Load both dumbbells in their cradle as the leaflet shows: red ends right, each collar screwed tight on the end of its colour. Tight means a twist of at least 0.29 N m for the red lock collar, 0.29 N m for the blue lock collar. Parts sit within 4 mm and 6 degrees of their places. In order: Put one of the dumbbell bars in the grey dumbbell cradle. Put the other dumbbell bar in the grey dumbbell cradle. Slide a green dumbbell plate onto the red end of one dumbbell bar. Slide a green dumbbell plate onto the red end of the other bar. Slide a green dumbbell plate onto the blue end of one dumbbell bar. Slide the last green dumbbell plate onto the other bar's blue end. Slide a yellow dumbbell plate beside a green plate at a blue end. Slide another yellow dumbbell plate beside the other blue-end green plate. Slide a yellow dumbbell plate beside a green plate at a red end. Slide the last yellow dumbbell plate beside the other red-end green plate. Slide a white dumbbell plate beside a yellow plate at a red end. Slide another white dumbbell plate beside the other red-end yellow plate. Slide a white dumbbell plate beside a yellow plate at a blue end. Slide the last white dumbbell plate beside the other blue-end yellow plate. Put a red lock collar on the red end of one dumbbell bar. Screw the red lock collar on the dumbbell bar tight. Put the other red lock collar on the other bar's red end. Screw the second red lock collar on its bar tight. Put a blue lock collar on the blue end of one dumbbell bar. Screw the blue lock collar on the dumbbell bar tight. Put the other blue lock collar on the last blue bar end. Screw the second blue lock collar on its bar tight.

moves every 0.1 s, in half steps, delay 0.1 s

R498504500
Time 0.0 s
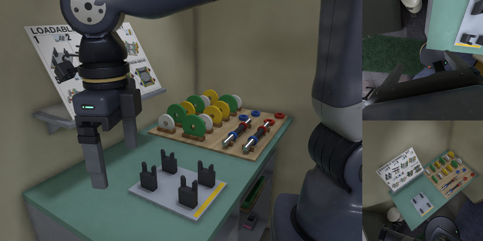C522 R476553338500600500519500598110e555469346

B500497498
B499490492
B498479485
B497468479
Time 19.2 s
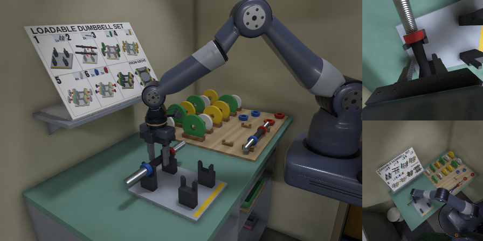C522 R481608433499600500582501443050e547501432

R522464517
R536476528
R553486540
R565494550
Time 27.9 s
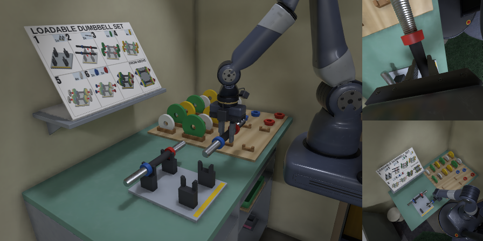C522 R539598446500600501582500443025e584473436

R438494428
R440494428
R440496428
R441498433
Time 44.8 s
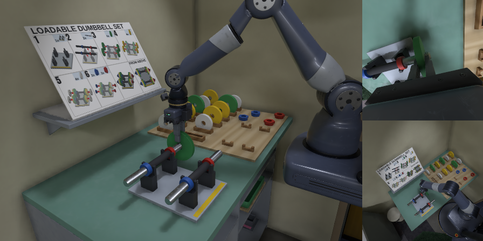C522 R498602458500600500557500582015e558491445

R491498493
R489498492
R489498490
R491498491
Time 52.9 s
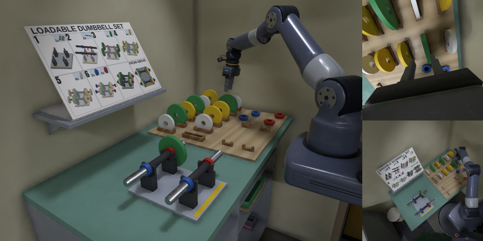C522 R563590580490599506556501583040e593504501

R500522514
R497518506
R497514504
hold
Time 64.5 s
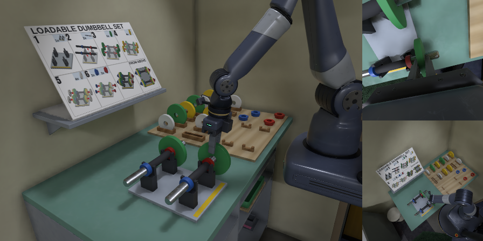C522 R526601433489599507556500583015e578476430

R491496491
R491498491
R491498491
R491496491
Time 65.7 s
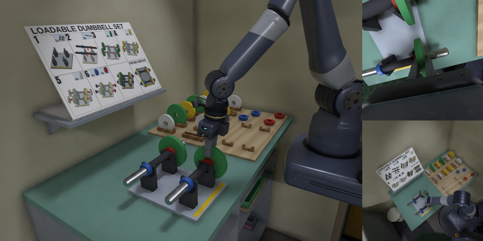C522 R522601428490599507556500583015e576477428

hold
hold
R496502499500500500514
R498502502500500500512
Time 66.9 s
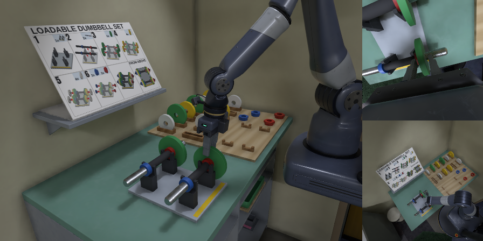C522 R522598428490599507556500583031e577476428

R497462504
R497462518
R495468534502500502500
R494478552
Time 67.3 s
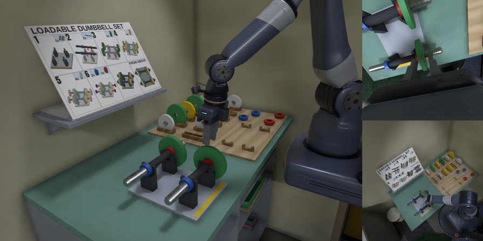C522 R522589430489599507556500583031e584473429

R496486568504500503504
R496494584503500505500
R496498594505500505500
R495500600505500505500
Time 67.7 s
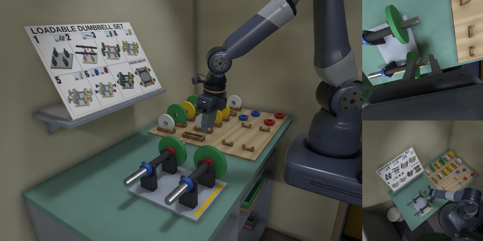C522 R522586444487599508556501583035e587472434

R495502600505500507500
R495502600505500507500
R495502600505500505504
R495502600505500505500
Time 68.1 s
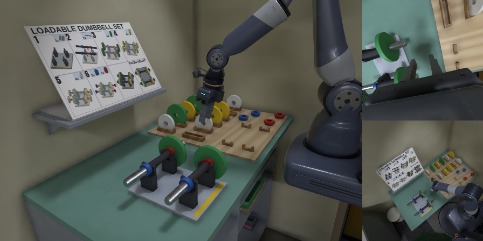C522 R522586468482598511556501583036e588472441

R495502602505500505500
R495500604505500505500
R495500604505500505500
R495502602505500505500
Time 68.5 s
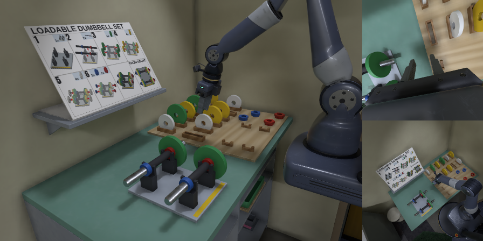C522 R522586491478597514556500583039e586474449

R493502600505500507500
R491502598505502507500
R488502595505502505500
R479506588504500503500
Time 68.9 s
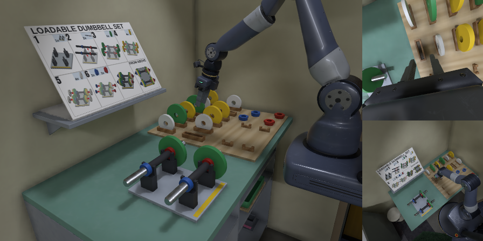C522 R521585513474595517556501583039e584478459

R470508578504500503500
R461510571
R452510566
R447512559
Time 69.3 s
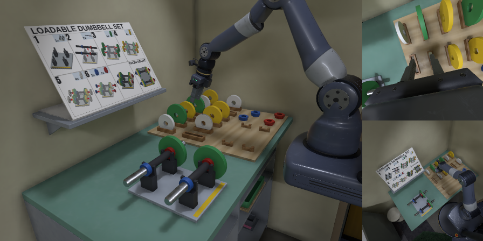C522 R514586530472594519556500583039e579484469

R443514554
R446516553
R448520549
R455522542
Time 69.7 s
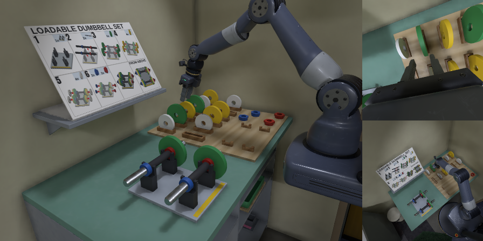C522 R503589542472594519556500583039e571494477

R463524533
R474524522
R482524515
R489518508
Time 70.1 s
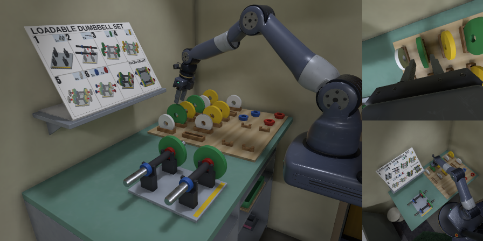C522 R497594548472594519556500583039e566504483

R491512503
R494506501
hold
hold
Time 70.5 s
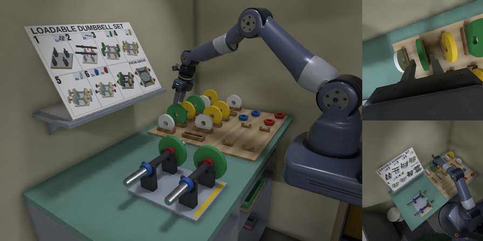C522 R496595549472594519556500583039e564506484

R496506499
R494508501500500500503
R491512503
R490516502500500500493
R490520502
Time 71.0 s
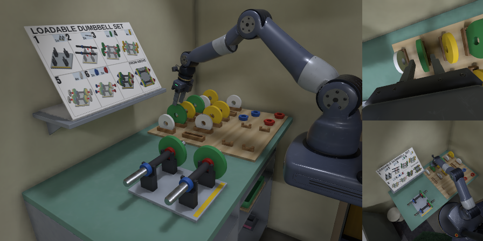C522 R495596549472594519556500583042e564507484

R489524504500500500491
R487528504
R487526504
R489524504
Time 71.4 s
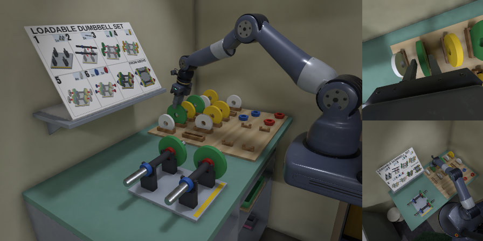C522 R493601550472594519556500583033e562510486

R491522503
R493514503
R494510501500500500503
hold
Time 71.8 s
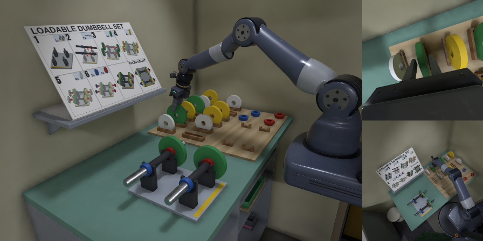C522 R492604551472594519556500583033e561513487

R496506499500500500494
R496504501500498500464
hold
hold
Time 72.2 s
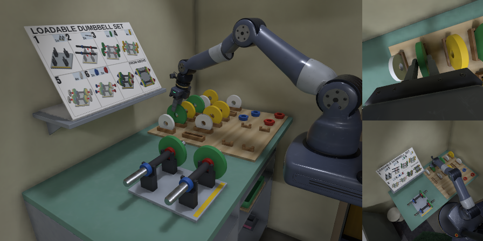C522 R492605551471594519556500583022e561514487

R498502500
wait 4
R498500500
R498496500
R496488499
R496480499
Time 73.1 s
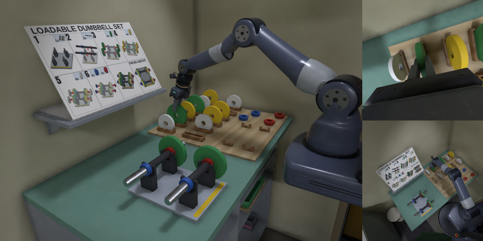C522 R492605551472594519556500583015e561514487

R496470499
R498464500
R502456498
R505452495502502500500
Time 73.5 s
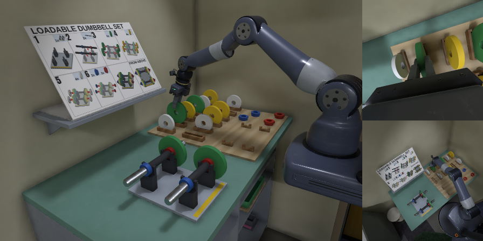C522 R492601551472594518556500583015e562511486

R510452489
R514452486
R521448483
R527446480
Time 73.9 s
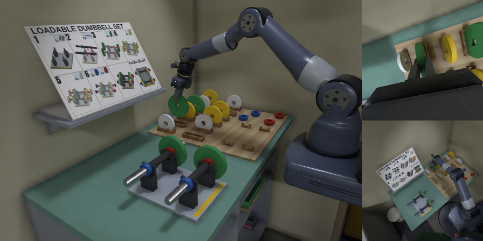C522 R495591549472594519556500583015e565504483

R531448470
R532454462500502500500
R532458450
R535462441
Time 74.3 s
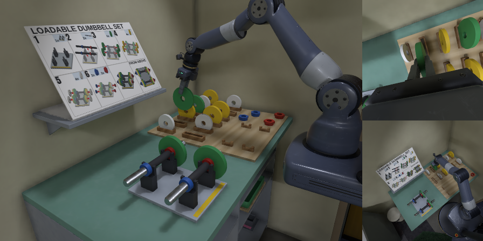C522 R502580542472594520557500582015e572493476

R538468433
R539474429
R541474427
R540474425
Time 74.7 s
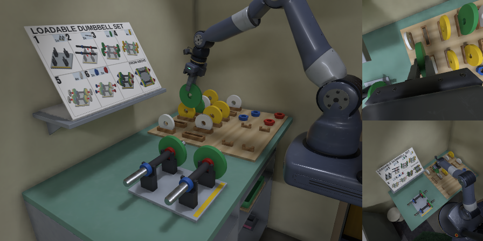C522 R511574529472594520557500582015e580482466

R534476424
R526480421
R517484416
R509488412
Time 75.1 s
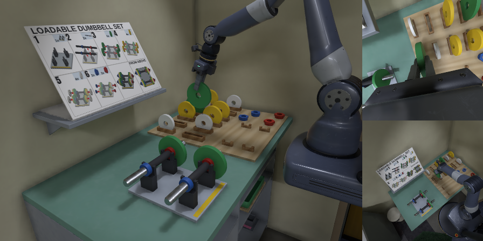C522 R519569512472594520557500582015e590474454

R499490409
R492492406
R488494403
R488496403
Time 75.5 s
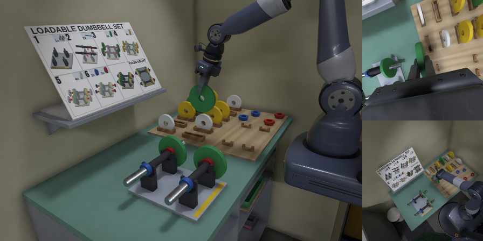C522 R520567492472594520557500582015e596470444

R490496403
R488494405
R486494403498498500500
R486496403
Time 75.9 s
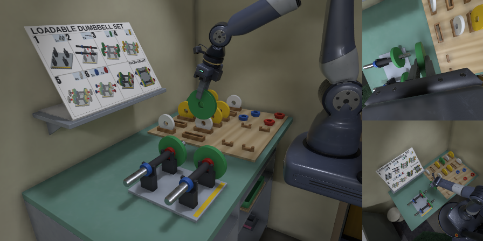C522 R518567472472594520557500582015e599468438

R488496403
R488494403
R486494405
R482498406
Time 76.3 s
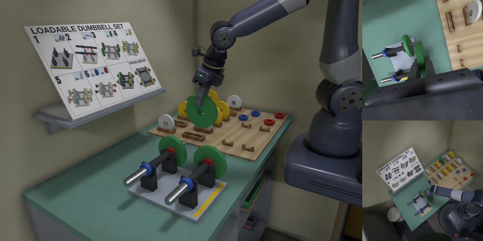C522 R516566450472594519557500582015e601468433

R476500403
R472502405
R465506408
R459508411
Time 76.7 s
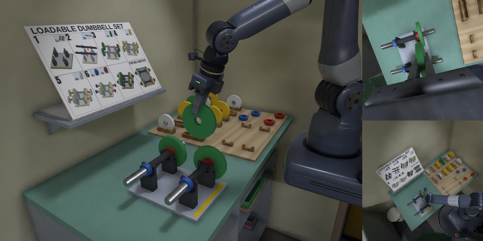C522 R512567430472594519557500582015e596469428

R452510412
R452512414
R452512414
R452512416
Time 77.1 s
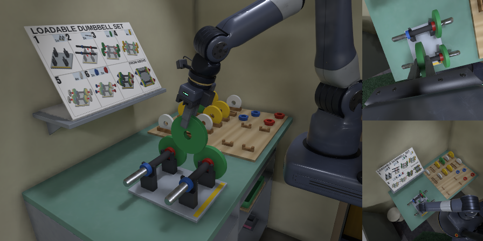C522 R503569411472594519557500582015e586473421

R454512418
R456514417
R457518421
R460524427
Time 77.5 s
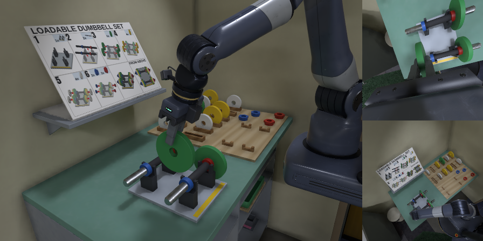C522 R494573393472594519557500582015e575480412

R465532438
R470536447
R478542458
R484548469
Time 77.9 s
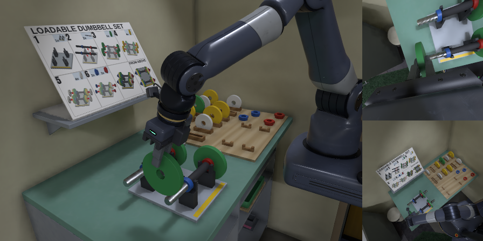C522 R487580379472594519557500582015e566488403

R489550480
R492552489
R496548497
R500544502500500500500
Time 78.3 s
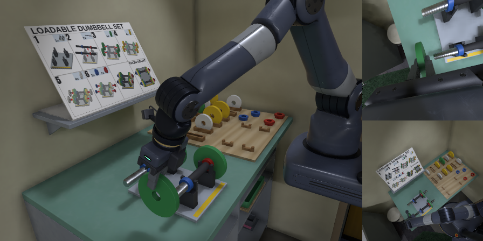C522 R484591374472594519557500582015e561495399

R501534506
R503524507
R507516509
R506508511
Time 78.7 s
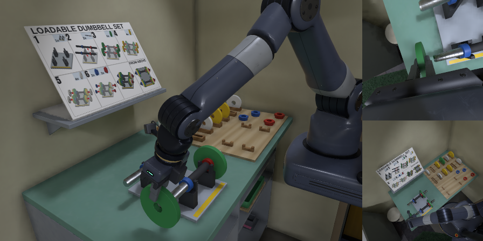C522 R485600376471594519557501582015e559497398

R506500511
R505498509
R501496504
R500496502
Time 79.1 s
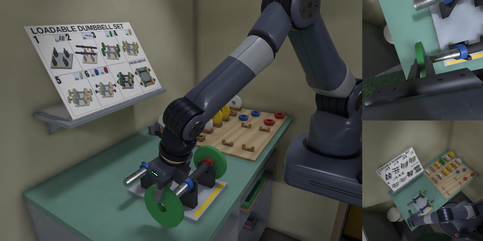C522 R487601378471594519556501583015e559496399

hold
R498498500
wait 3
R498496500
R500498502
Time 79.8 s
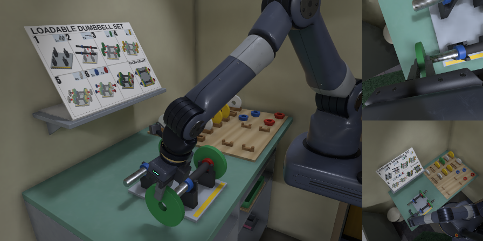C522 R487601379472594519557501582015e559496399

R501498504
R503498505
R503496507
R503498507
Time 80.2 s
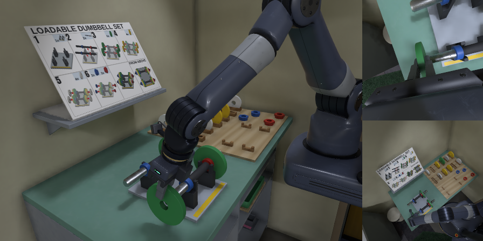C522 R488601380472594519557501583015e560495400

R503498507
R503498507
R505496509
R505496509
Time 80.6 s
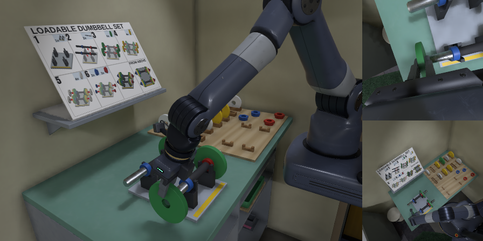C522 R489601382472594519556501583015e560494401

R503496509
R503498507
R503498507
R503498509
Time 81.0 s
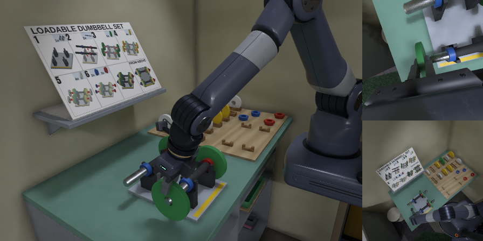C522 R491601384472594519556501583015e561493402

R503498509
R505496507
R505496507
R503496509
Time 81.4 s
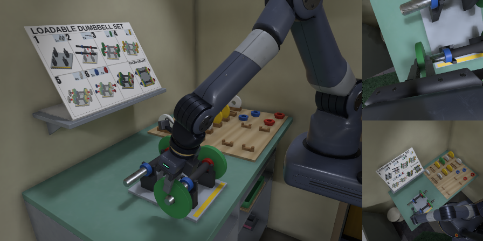C522 R492601386472594519557501582015e562492403

R503498509
R503498507
R505498507
R505496507
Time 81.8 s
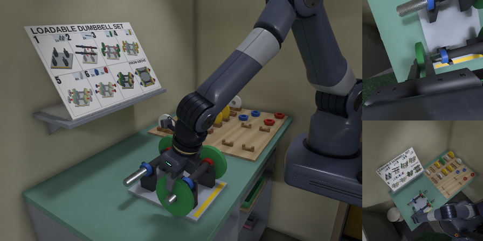C522 R494601388472594519556501583015e563491404

R505498509
R503498509
R503498509
R503496507
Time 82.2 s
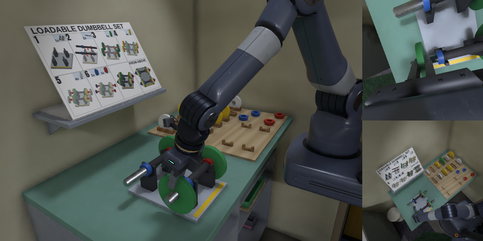C522 R495601390472594519556501583015e563490405

R503496507
R503496507
R505498509
R505498509
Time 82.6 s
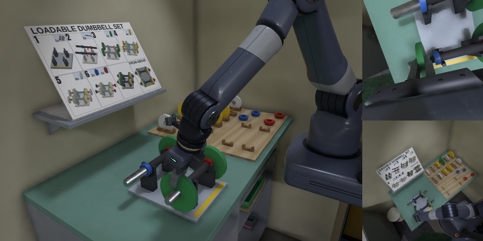C522 R496601392472594519556501583015e564489406

R505498507
R503498507
R503496507
R503496509
